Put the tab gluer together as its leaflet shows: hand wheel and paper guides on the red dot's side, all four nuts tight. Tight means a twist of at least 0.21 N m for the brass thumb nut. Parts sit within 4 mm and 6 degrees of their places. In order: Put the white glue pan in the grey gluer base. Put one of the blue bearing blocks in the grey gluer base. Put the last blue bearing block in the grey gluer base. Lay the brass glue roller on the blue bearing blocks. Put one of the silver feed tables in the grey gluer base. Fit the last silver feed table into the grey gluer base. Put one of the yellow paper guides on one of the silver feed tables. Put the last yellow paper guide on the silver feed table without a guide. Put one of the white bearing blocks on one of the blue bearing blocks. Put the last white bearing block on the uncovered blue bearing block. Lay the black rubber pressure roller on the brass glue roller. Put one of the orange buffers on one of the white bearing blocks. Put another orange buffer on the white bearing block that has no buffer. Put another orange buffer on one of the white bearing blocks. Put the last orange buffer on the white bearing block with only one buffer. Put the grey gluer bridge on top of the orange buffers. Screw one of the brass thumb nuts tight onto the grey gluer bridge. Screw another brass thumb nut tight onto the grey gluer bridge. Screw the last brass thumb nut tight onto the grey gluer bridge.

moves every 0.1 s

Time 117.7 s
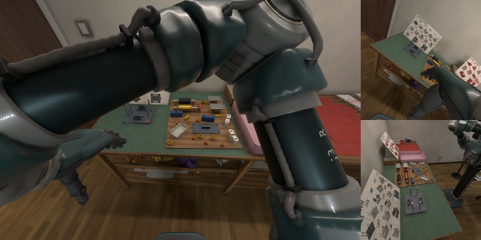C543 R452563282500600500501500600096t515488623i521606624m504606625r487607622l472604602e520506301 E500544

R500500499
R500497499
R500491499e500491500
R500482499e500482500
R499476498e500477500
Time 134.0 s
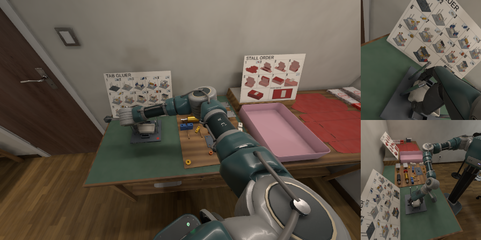C546 R436640368500600500492500600054t515511624i524580626m507581626r490542557l478541552e518568336 E470547

hold
R501499498
Rt500509499
hold
Rr500500499l501500499
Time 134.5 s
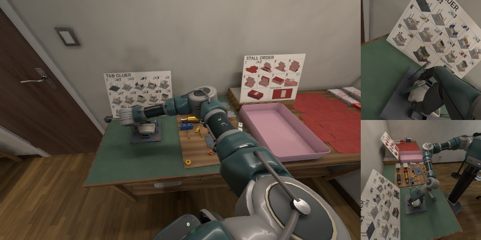C546 R436640368500600500492500600054t516511624i524580626m507580625r490542558l478541553e518568336 E470547

R499500499
R499501501500500497500
R498502502500499495500
R497503503500499494500
R497503502500499494500
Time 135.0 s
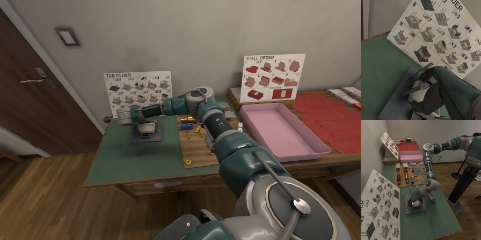C546 R436641369506600500491501600054t515511624i524580626m507580625r490542557l479541552e515568336 E470547

R499502501
R499501499
R500502499
R500502499
R500502499t500507500r500500501l500500501
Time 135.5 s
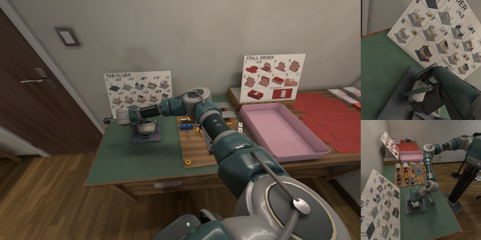C546 R436642370509600500491501600054t515511624i524580626m507580625r490542557l479541552e513569335 E470547

R500503499
R500504498
R500504498
Rt500509499i500496499
hold
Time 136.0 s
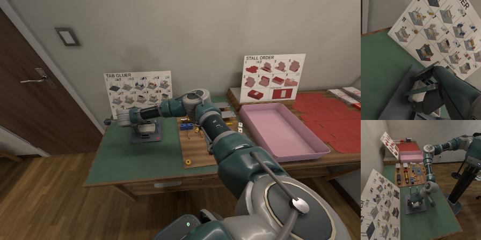C546 R436644370509600500491501600054t515511624i524580625m507580625r490542558l478541553e513570335 E470547

R500500499
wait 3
Rt500506500i500497500m500497500r500500499
Rt500502500i500499500m500499500
Rt500499500i500501500m500501500r500500501
Rt500499500i500502500m500502500r500500501
Rt500499500i500502500m500503500
Rt500498500i500503500m500503500
R500500499t500497500i500503500m500504500
Rm500505500
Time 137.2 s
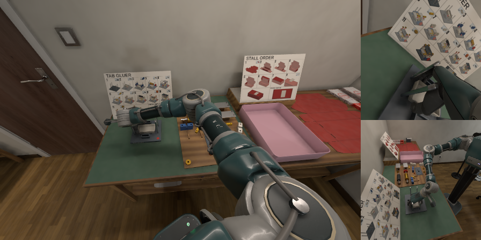C546 R436644370509600500490501600059t515508624i524583625m507581625r490542559l478541553e513570335 E470547

R500498499t500499500m500505500
R500488499m500505500
R501476500e502486503
R504465502500498500500i500501500m499502500r500500501l500500501e509478505
R508458505500493501500t500501500m499499500r500500502l500499504
